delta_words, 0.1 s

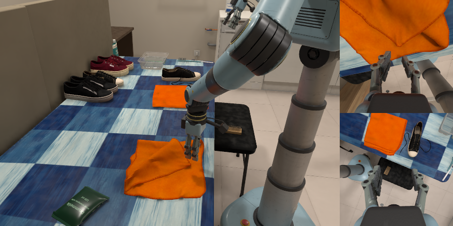R 328 273 1512, -42 90 -9, -27 -3 96, 75. L 90 569 727, 0 100 0, 43 0 90, 30. Camera 1391, 0 49 87, 100 -1 0

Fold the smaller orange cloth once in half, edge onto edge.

R right 0 L left 1 down 1 away 1 open 7
